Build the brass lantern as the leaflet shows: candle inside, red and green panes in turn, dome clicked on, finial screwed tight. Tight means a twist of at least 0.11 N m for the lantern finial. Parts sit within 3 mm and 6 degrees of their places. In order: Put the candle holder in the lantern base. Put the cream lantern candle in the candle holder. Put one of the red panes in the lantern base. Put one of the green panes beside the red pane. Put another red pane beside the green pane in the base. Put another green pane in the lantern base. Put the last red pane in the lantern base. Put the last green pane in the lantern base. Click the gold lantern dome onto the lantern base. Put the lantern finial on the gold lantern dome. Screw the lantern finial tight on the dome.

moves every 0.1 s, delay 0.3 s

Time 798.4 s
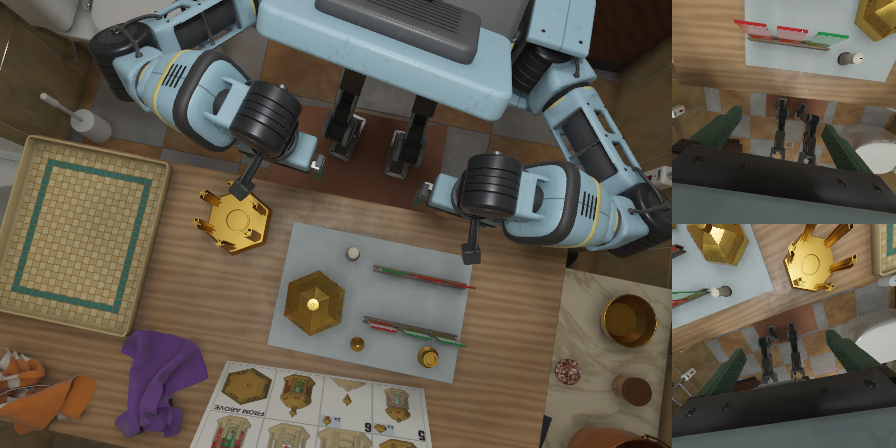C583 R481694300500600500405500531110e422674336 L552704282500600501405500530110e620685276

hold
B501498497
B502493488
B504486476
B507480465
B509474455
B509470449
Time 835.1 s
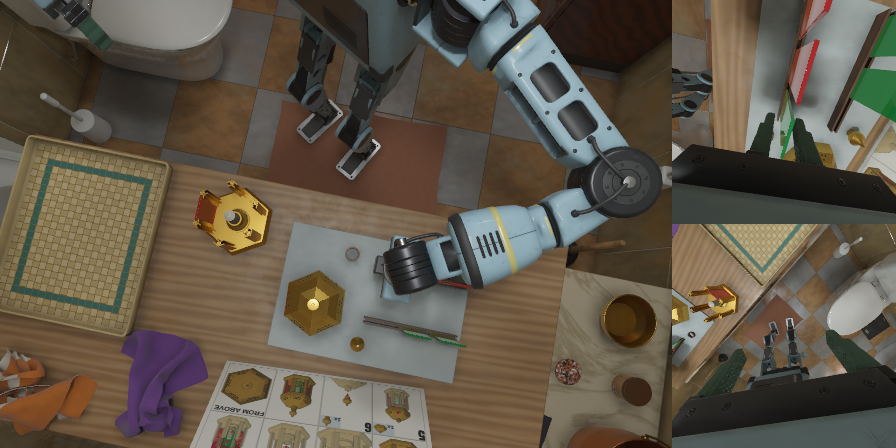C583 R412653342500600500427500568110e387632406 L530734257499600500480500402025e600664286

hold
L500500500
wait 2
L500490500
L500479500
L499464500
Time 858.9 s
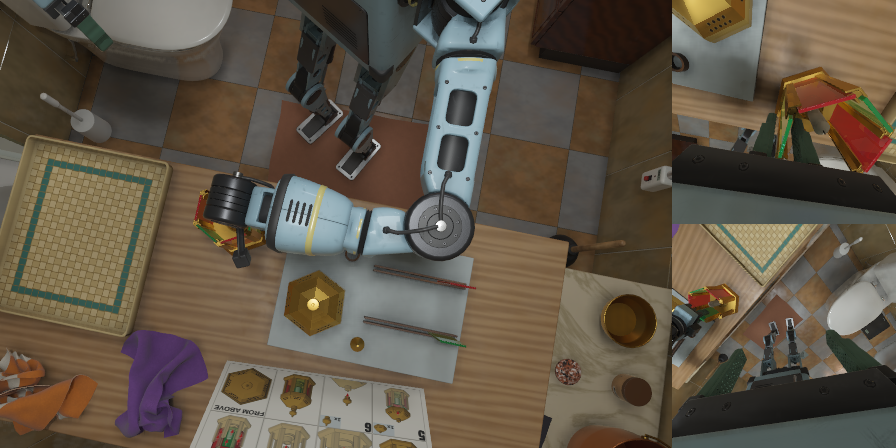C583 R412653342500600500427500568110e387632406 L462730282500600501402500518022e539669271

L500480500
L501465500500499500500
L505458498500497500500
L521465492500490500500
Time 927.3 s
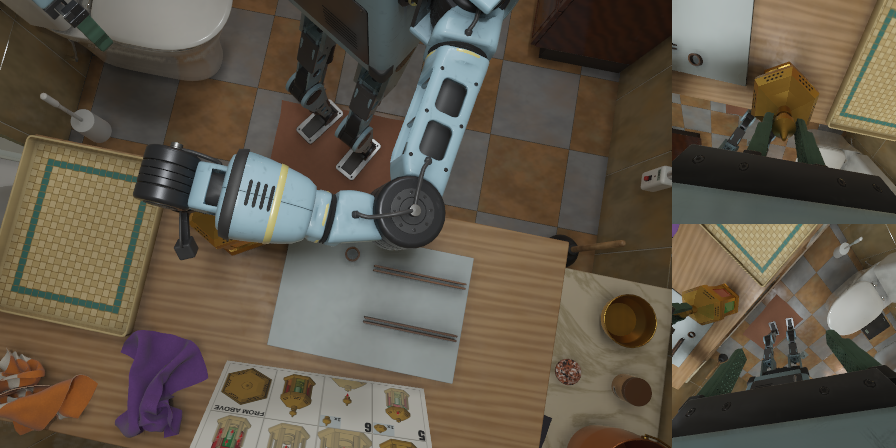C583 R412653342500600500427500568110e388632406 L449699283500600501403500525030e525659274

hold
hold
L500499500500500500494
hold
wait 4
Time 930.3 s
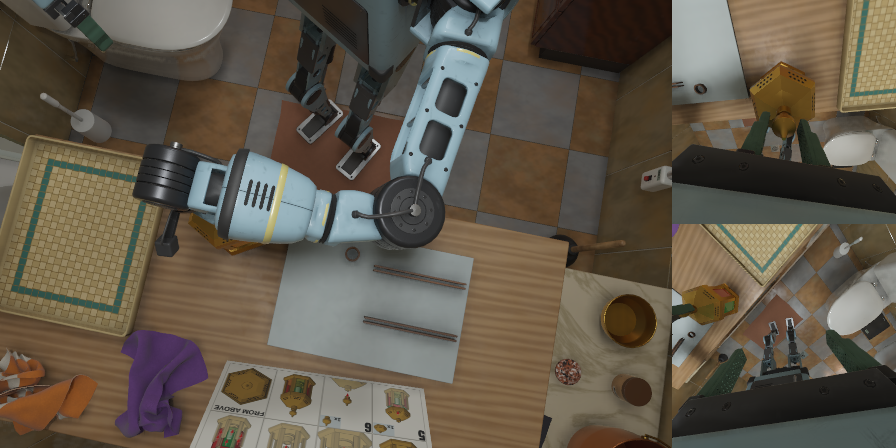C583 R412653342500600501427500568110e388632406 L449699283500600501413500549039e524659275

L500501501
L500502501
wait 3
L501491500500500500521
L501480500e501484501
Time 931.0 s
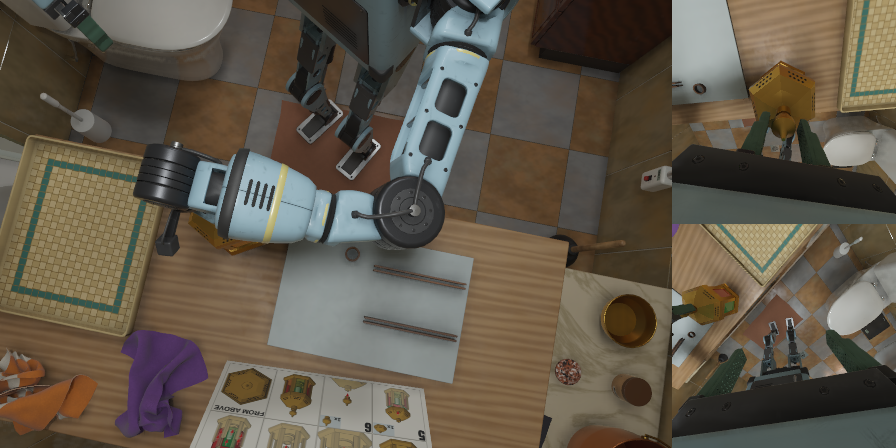C583 R412653342500600501427500568110e388632406 L449699284500600501413500550039e524659275

L502470501e502474502
L505465503e504469502
L515470510e512473500
L525478516e520483497
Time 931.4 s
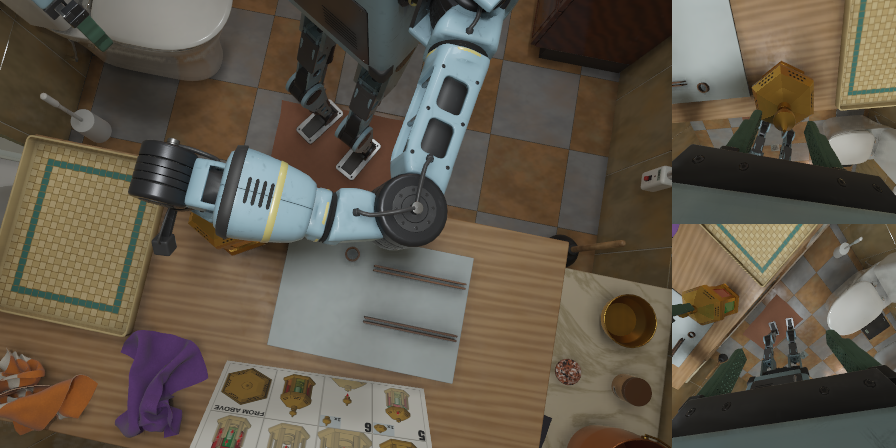C583 R412653342500600500427500568110e388632407 L450690284500600501413500550060e525653275

L531487520e524492495
L533495523
L528499519
L519499513
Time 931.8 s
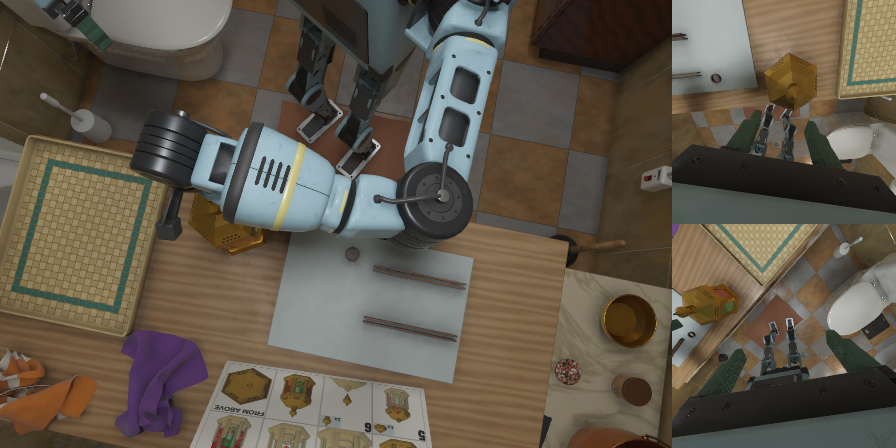C583 R412653342500600500427500568110e388632407 L459682290500600500413500550060e533645274

L510500507
hold
hold
hold
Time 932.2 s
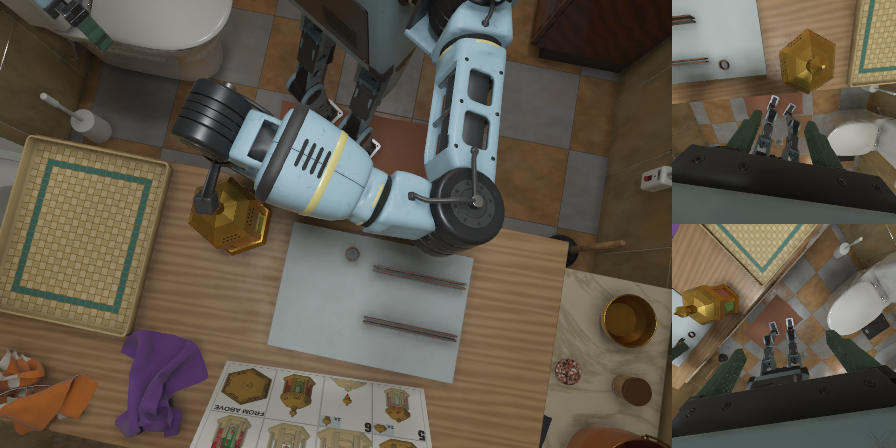C583 R412653342500600500427500568110e388632407 L468681296500600500413500550060e539645273

hold
hold
hold
hold
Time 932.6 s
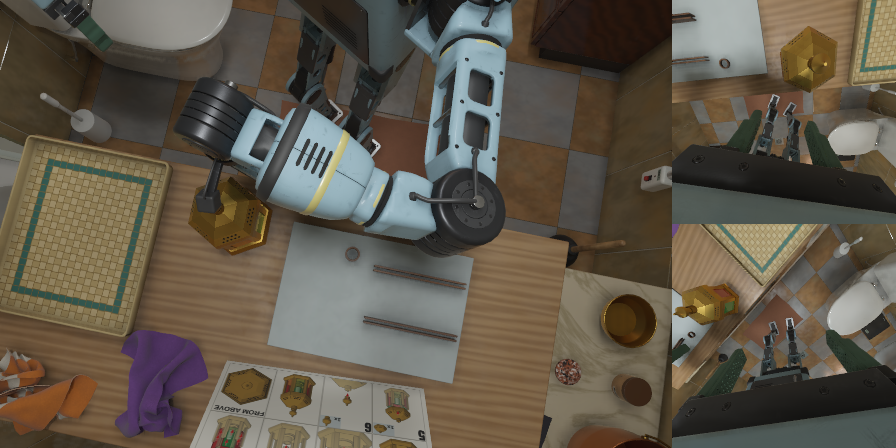C583 R412653342500600501427500568110e388632406 L468681296500600501413500550060e539645273

hold
hold
hold
hold
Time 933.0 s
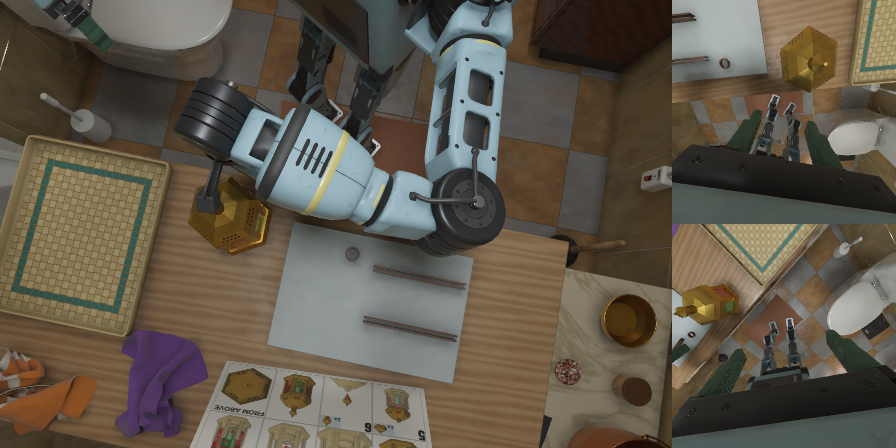C583 R412653342500600500427500568110e388632406 L468681296500600501413500550060e539645273

hold
hold
hold
hold
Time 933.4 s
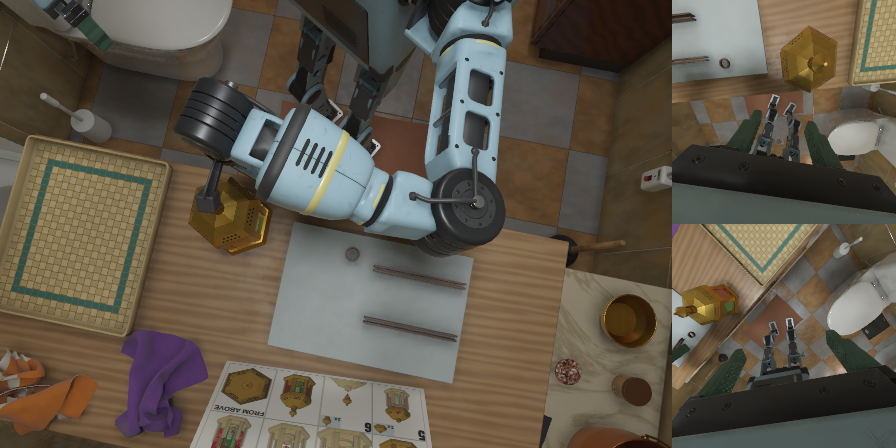C583 R412653342500600500427500568110e388632406 L468681296500600501413500550060e539645273

done
